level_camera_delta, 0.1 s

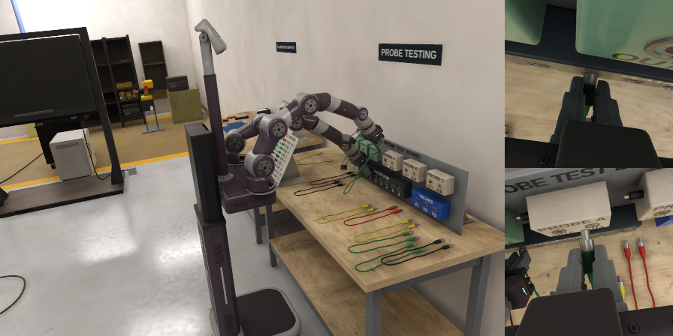R 541 588 1633, 52 84 16, 29 0 -96, 13. L 520 769 1801, 52 84 16, 29 0 -96, 13. Base. Camera 867, -4 35 93, 99 10 0

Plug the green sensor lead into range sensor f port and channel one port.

R500500500500500500487 L500499499500500499487 B500500500
